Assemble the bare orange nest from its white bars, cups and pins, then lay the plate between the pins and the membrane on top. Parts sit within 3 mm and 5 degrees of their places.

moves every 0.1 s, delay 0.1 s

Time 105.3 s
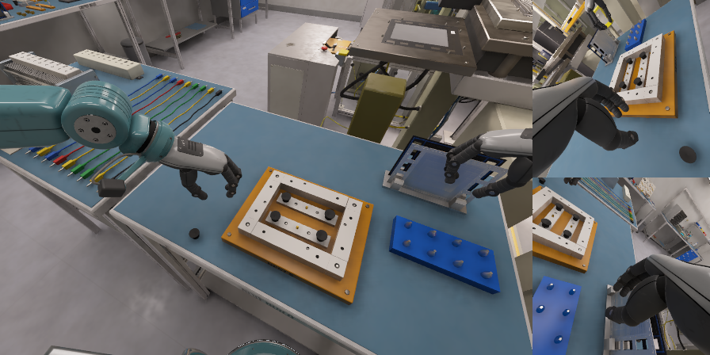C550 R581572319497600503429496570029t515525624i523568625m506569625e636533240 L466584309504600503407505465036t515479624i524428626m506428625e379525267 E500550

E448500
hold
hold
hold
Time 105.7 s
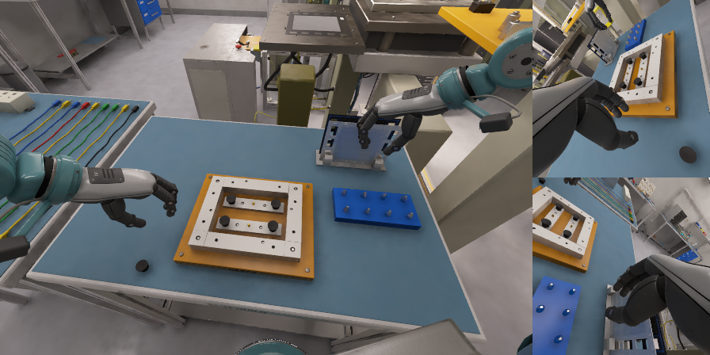C550 R558572334497600502415496552029t515525624i523568625m506569625e630533271 L449584299504600504417505444036t515479624i524428626m506428625e373525238 E487550

hold
hold
hold
R503488508500498500500
R507476519500497500500
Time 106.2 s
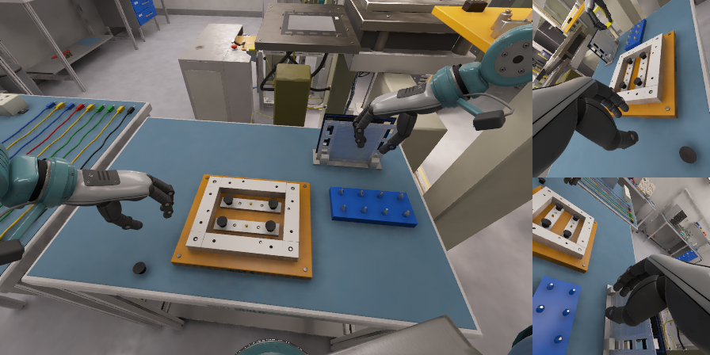C550 R558572335497600502414496551029t515525624i523568625m506569625e629533272 L448584298504600504418505444036t515479624i524428626m506428625e373525237 E486550

R514473536500496500500
R520478550500494500500
R521490557500494500500
R519506557500494499500
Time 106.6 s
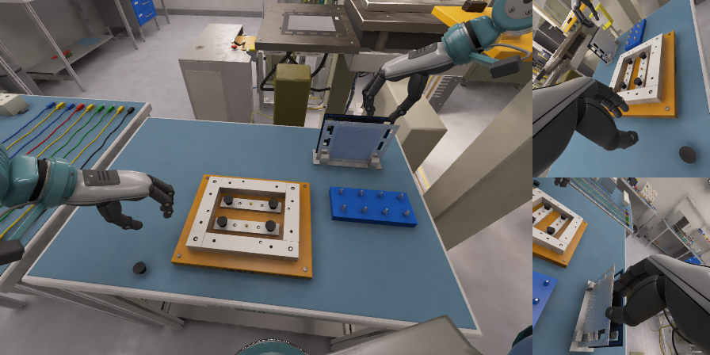C550 R565561355496600501410496544029t515525624i523568625m506569625e621532286 L448584298504600504418505444036t515479624i524428626m506428625e373525237 E486550

R517526550500495499500
R514543541501496499500
R510556529501497499500e480515518
R506561519501497499500
